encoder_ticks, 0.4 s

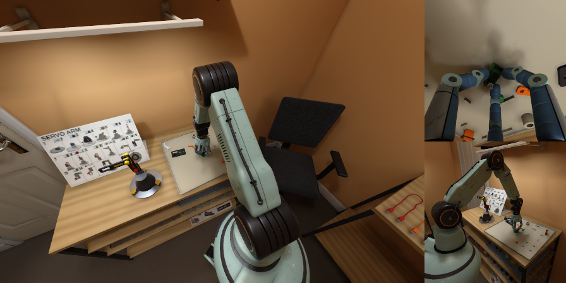R joints 26 43 104 5 28 -36, 435 -223 836, 1 -1 -100, 100 10 1, 24, tips 0 -19 146, 18 11 146, -17 10 147. Torso joints 302. Base. Head -48 48. Camera 23 151 1553, 45 -50 -74, -74 -67 0
2344,2532,3228,2107,2366,1637,24,0,-19,146,18,11,146,-17,10,147,302,0,0,2048,1501,2595

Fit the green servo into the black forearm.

2344,2532,3228,2107,2366,1637,5,0,-13,145,11,6,144,-10,6,143,302,0,0,2048,1501,2595
